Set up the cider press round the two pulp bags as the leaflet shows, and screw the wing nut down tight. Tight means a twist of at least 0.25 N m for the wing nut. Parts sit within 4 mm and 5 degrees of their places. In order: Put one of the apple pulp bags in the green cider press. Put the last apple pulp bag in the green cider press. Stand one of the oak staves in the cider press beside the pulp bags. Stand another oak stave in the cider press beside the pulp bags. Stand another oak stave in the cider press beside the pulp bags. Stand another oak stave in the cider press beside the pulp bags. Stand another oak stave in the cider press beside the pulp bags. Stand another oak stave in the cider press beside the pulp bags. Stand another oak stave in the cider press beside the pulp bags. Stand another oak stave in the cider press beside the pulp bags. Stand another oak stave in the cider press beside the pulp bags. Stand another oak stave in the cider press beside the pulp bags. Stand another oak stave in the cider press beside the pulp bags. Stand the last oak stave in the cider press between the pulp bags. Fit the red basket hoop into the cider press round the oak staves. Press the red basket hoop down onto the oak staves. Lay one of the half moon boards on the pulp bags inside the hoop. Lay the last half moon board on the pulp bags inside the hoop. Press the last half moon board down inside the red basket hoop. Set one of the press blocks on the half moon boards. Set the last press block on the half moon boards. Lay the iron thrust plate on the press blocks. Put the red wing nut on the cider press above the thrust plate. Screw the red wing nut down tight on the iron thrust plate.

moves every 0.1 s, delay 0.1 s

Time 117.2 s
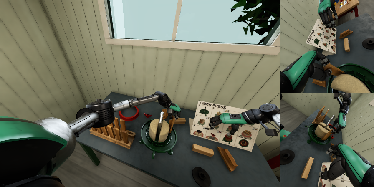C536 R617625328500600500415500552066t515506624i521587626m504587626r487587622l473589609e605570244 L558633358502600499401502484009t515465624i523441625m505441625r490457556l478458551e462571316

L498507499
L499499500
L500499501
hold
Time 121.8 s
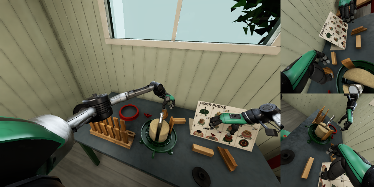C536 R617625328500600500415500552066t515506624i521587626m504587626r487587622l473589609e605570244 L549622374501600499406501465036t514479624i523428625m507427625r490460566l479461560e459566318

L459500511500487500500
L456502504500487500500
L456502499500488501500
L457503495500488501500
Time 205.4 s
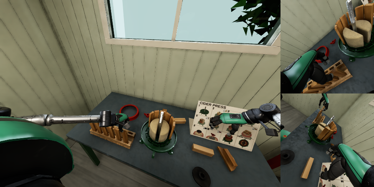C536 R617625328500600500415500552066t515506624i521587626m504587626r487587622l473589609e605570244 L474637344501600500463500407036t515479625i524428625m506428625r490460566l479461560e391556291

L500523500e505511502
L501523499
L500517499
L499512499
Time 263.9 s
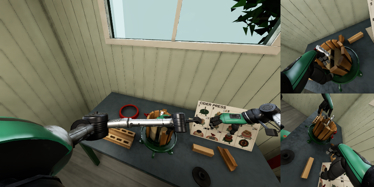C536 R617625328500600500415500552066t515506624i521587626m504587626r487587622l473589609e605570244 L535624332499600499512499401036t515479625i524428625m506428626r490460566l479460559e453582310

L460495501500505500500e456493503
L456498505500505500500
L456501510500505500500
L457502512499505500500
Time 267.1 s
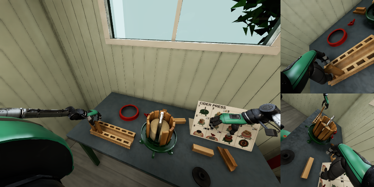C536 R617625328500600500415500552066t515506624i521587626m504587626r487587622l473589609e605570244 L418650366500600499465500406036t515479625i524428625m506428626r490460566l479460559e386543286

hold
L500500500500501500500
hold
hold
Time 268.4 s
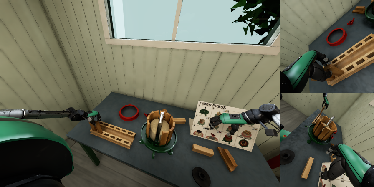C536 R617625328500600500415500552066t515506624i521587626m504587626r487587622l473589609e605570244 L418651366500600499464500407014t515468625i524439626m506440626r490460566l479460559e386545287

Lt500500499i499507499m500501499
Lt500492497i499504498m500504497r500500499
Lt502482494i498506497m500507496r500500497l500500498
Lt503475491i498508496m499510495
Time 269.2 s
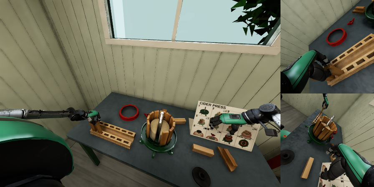C536 R617625328500600500415500552066t515506624i521587626m504587626r487587622l473589609e605570244 L418651366500600499464500407009t515466624i524443626m505443625r490460562l479460556e386545287

L500499500
L500493500r500499497l500500498
L499485500
L500476500r500499498l500500498
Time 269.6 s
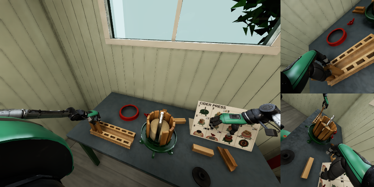C536 R617625328500600500415500552066t515506624i521587626m504587626r487587622l473589609e605570244 L418650366500600499464500407009t515466624i524443626m505443625r490459559l479459554e386544287

L500469500
L501465500r499499498l500499498
L502464499500500500500e496479489
L507469497500501500500
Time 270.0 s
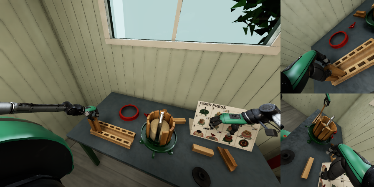C536 R618625328500600500415500552066t515506624i521587626m504587626r487587622l473589609e605570244 L418638366500600500464500407009t515466624i524443626m505443625r490458557l479459552e384535284

L514476493500502500500
L525483490501503501500
L535494486500505501500
L541499486500506501500
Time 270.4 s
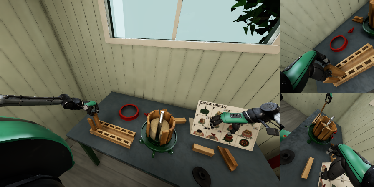C536 R618623328500600500415500552066t515506624i521587626m504587626r487587622l473589609e606570244 L424626363499600501461500408009t515466624i524443626m505443625r490458556l478458551e383527280

L542499486501507501500
L543499486501507501500
L544499485501507501500
L544498485501507501500
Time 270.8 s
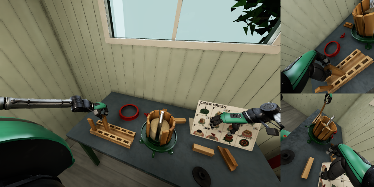C536 R617624328500600500415500552066t515506624i521587626m504587626r487587622l473589609e606570244 L442625357497600502452500412009t515466624i524443626m505443625r490458556l478458551e383531282

L544497485501506501500
L544497485501506501500
L544497484501507501500
L544497484501507502500
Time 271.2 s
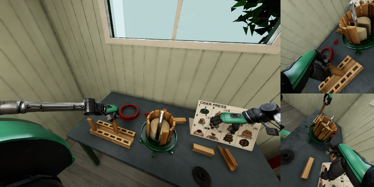C536 R617624328500600500415500552066t515506624i521587626m504587626r487587622l473589609e606570244 L461624350496600504444501417009t515466624i524443626m505443625r490458556l478458551e385539286

L543497485501506502500e513524517
L543498485501506501500
L544498485502507501500
L544499484501507501500
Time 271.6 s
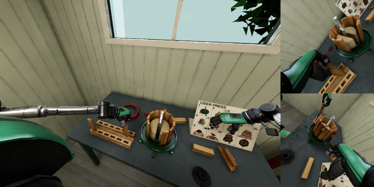C536 R617624328500600500415500552066t515506624i521587626m504587626r487587622l473589609e605570244 L480624343494600506436501423009t515466624i524443626m505443625r490458556l478458551e391550293

L544498485501506501500
L544499485501506501500
L543500485501507501500
L542499486501507502500i497511495m500510496r500499500
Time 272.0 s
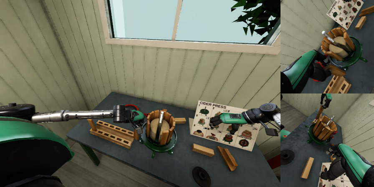C536 R617624328500600500415500552066t515506624i521587626m504587626r487587622l473589609e605570244 L499624336493599508429501429009t515466624i524443626m505443625r490458556l478458551e402563300

L541498488501506502500
L534498494501504501500
L526500500501503500500
L518503505
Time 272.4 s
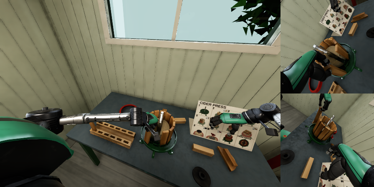C536 R617624328500600500415500552066t515506624i521587626m504587626r487587622l473589609e605570244 L516623332491599510423500436009t515466624i523443625m506443626r490457556l478458551e416573306

L512505509e512501505
L508505509
L505503506
L503502502
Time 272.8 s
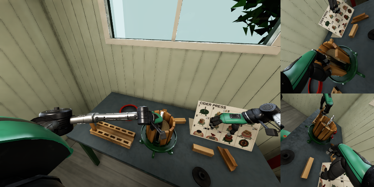C536 R617625328500600500415500552066t515506624i521587626m504587626r487587622l473589609e605570244 L522626335491599511422500437009t515466624i523443625m506443626r490457556l478458551e422575308

L501500501
Lt502479492i498511496
hold
hold
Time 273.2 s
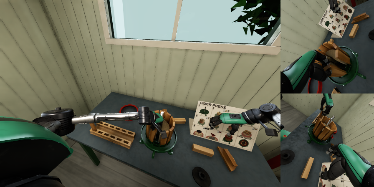C536 R617625328500600500415500552066t515506624i521587626m504587626r487587622l473589609e605570244 L523626336491599511422500437009t515466624i523443625m506443626r490457556l478458551e423575308

L499501500501500500500
L499503500502501501500
L500504501502501501500
L501504502502501501500
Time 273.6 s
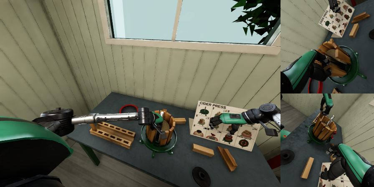C536 R617625328500600500415500552066t515506624i521587626m504587626r487587622l473589609e605570244 L523627336491599512422501438009t515466624i523442625m506443626r490457556l478458551e423576308

L501504502502501501500
L500504501502500501500
L500505500
L500505500501500500500
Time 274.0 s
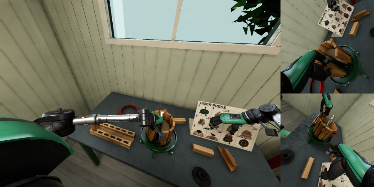C536 R617625328500600500415500552066t515506624i521587626m504587626r487587622l473589609e605570244 L523629337489598515421501438009t515466624i523442625m506443626r490457556l478458551e424576308

L500505500
L500505500
L500505499
L500504499
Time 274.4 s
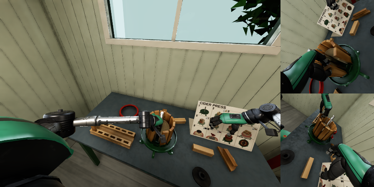C536 R617625328500600500415500552066t515506624i521587626m504587626r487587622l473589609e605570244 L523631337489598516421502438009t515466624i523442625m506443626r490457556l478458551e424577307

L501503499
L502501498
L502500497
L502500497
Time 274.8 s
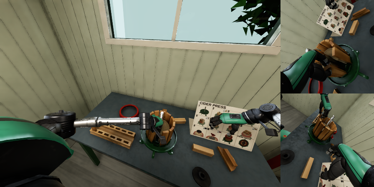C536 R617625328500600500415500552066t515506624i521587626m504587626r487587622l473589609e605570244 L524633336489598516421502438009t515466624i523442625m506443626r490457556l478458551e424578307

L501501498
L500501499t501479493m500510495
L499502501499500500500
L498503502498500499500
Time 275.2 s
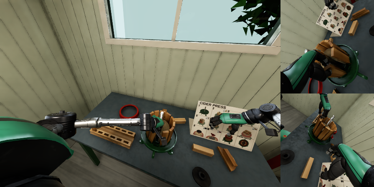C536 R617625328500600500415500552066t515506624i521587626m504587626r487587622l473589609e605570244 L524633335489598516421502438009t515466624i523442625m506443626r490457556l478458551e425579307

L497502504498500498500
L496501504498500498500
L496501504497500498500
L495501505497500498500
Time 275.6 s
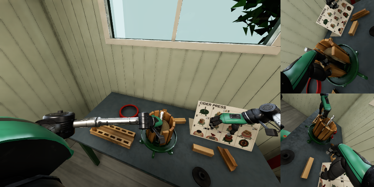C536 R617625328500600500415500552066t515506624i521587626m504587626r487587622l473589609e605570244 L523634337491599513421502438009t515466624i523443625m507443626r490457556l478458551e423578307

L495501505497500497500
L496501505497500497500
L496500504498500498500
L496501504498500498500
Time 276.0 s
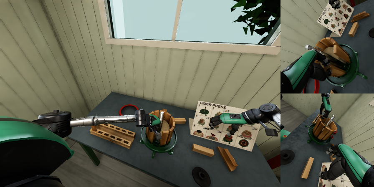C536 R617625328500600500415500552066t515506624i521587626m504587626r487587622l473589609e605570244 L521635339495600509421502438009t515466624i523443625m507443626r490457556l478458551e421577306

L497502504498500498500
L497503503498500498500
L498503502
L500499500500500500500
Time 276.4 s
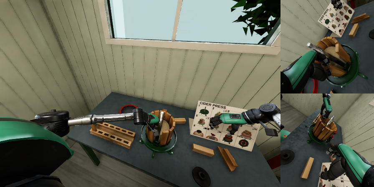C536 R617625328500600500415500552066t515506624i521587626m504587626r487587622l473589609e605570244 L520636341498600506422502438009t515466624i523443625m507443625r490457556l478458551e419576306

hold
hold
Lt502479492i499510497m499511495
hold
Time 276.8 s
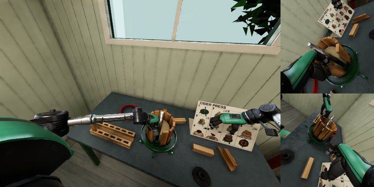C536 R617625328500600500415500552066t515506624i521587626m504587626r487587622l473589609e605570244 L520635340498600506422502438009t515466624i524443626m507443626r490457556l478458551e419576306

hold
L499500500t501485495i498507497m499508496
Lt500496499i499502499m499502499
Lt500501500i500499500m500499500
L500500500t500501500i500499500m500499500
Lt500501500i500498500m500498500
Lt500502500i500497500m500498500
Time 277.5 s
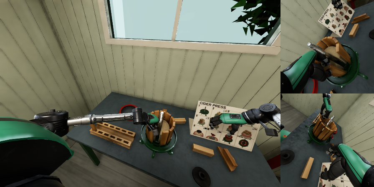C536 R617625328500600500415500552066t515506624i521587626m504587626r487587622l473589609e605570244 L520635340498600506422502438013t515469625i524441626m507441626r490457556l478458551e419576306

Lt500506500i500493500m500493500r500501502l500501501
Lt500510500i500489500m500489500r500501504l500501503
Li500490500m500489500l500501503
Lr500501506l501501505
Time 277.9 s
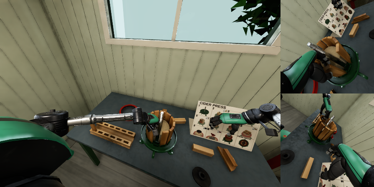C536 R617625328500600500415500552066t515506624i521587626m504587626r487587622l473589609e605570244 L520635340498600506421502438029t515476625i524432626m507432626r490458559l478460553e419576306

Ll500500504
Lr500501505l500500503
Lr500500502l500500502
Lr500500502l501501502
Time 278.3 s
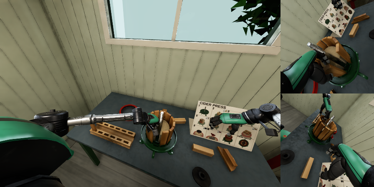C536 R617625328500600500415500552066t515506624i521587626m504587626r487587622l473589609e605570244 L520635340498600506421502438036t515479625i524428626m507427626r490460565l478460557e419576306

L500498500
L500492500
L500484500
L499478500
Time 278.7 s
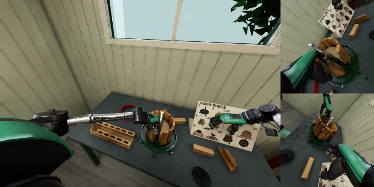C536 R617625328500600500415500552066t515506624i521587626m504587626r487587622l473589609e605570244 L520633340498600506421502438037t515479625i524428626m507427626r490460566l479461559e418575306

L497477500
L498486500499500500500
hold
hold
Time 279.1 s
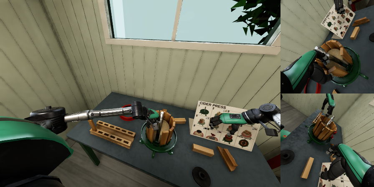C536 R617625328500600500415500552066t515506624i521587626m504587626r487587622l473589609e605570244 L519626341498600505422502438037t515479625i524428626m507427626r490460566l479461559e417572307

hold
hold
L487496503500498500500
L473493506500497500500
L463495509500496500500
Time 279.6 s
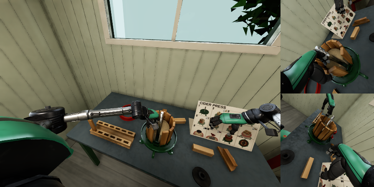C536 R617625328500600500415500552066t515506624i521587626m504587626r487587622l473589609e605570244 L517625341498600505422502437037t515479625i524428626m507427626r490460566l479461559e415571307

L458500510499495500500
L456502511499494500500
L456502511499494499500
L457501511499494499500
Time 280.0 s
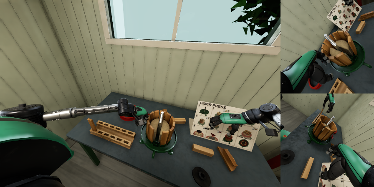C536 R618625328500600500415500552066t515506624i521587626m504587626r487587622l473589609e605570244 L500625346498600504427502432037t515479625i524428626m507427626r490460566l479461559e403564301

L457500511499494500500
L457500511500494500500
L457500512500495500500
L457501511499495500500
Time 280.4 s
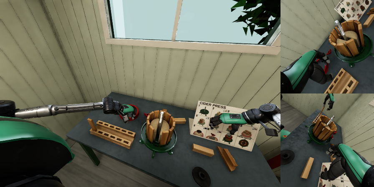C536 R617625328500600500415500552066t515506624i521587626m504587626r487587622l473589609e605570244 L481625351499600504434502425037t515479625i524428626m507427626r490460566l479461559e392553294

L456501510499494500500
L457501510499494500500
L457501511499494500500
L457502511500494500500
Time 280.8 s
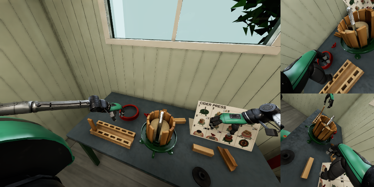C536 R617625328500600500415500552066t515506624i521587626m504587626r487587622l473589609e605570244 L462625356499600502440501420037t515479625i524428626m507427626r490460566l479461559e387542288

L457502510500495500500
L457502510499495500500
L456503511499494500500
L456502511500494500500
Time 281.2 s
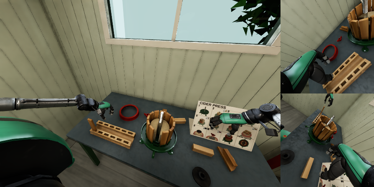C536 R617625328500600500415500552066t515506624i521587626m504587626r487587622l473589609e605570244 L441626361499600501448501415037t515479625i524428626m507427626r490460566l479461559e384533283

L456501510500494500500
L457502510499495499500e498497495
L457505510499495499500
L459510510500494500500
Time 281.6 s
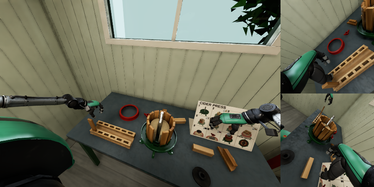C536 R617625328500600500415500552066t515506624i521587626m504587626r487587622l473589609e605570244 L424627365500600500455500411037t515479625i524428626m507427626r490460566l479461559e383531281

L462516508500494500500
L469519508500495500500
L476522507500496500500
L485524504
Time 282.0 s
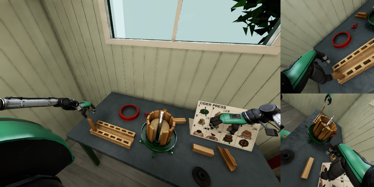C536 R618625328500600500415500552066t515506624i521587626m504587626r487587622l473589609e605570244 L408633370500600500462500407037t515479625i524428626m507427626r490460566l479461559e384535282

L493524502
L498524500500500501500
L500523499
L500518499
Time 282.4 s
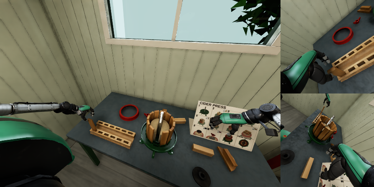C536 R617625328500600500415500552066t515506624i521587626m504587626r487587622l473589609e605570244 L404644371500600500464500407037t515479625i524428626m507427626r490460566l479461559e385542286

L499512500
L499506500
hold
hold
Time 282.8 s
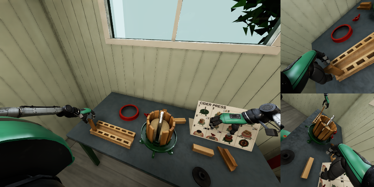C536 R617625328500600500415500552066t515506624i521587626m504587626r487587622l473589609e605570244 L404650371500600500464500407037t515479625i524428626m507427626r490460566l479461559e387545288

Lt500496500i500504500m499504500
Lt500494500i500506500m499507500
Lt500494500i500506500
Lt500495500i500506500m500507500
Lt500495500i500506500m500506500
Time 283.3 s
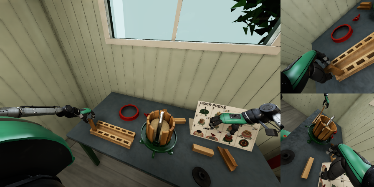C536 R617625328500600500415500552066t515506624i521587626m504587626r487587622l473589609e605570244 L404650371500600500464500407026t515474625i524433626m506433626r490460566l479461559e387545288

Lt500495500i500506500m500507500
Lt500495499i500507499m500507499
Lt500495499i500507499m500507499
Lt500499500i500506500m500502499
